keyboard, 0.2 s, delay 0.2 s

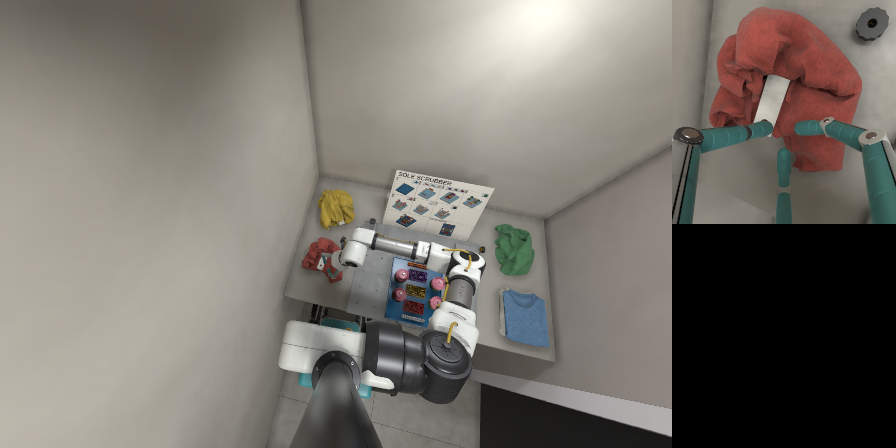R -35 1181 316, -33 94 12, 79 34 -51, 26, tips 0 -20 199, 17 10 199, -17 10 199. Base. Camera 2030, 0 92 40, 100 0 0

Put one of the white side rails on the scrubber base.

> a2 f2 i1 q2
